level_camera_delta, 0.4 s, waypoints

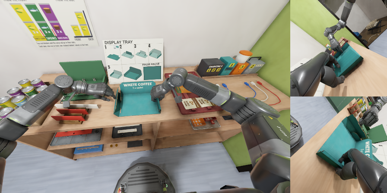R 85 477 397, 16 95 25, -99 17 -2, 0, tips 14 42 123, 17 61 124, 6 45 63, -10 43 56, -22 41 51. L -197 433 372, 44 88 18, -89 45 1, 18, tips 15 -24 125, 15 -69 125, 7 -44 74, -10 -41 66, -21 -39 60. Base. Head -5 44. Camera 496, 0 74 67, 100 -1 0

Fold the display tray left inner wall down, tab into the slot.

R500505499499500500501t502516493i501491498m500499501r501499501l501499502 L517503501500500500501t500499500i500500500m500500500r500500499l500500500 B500500500
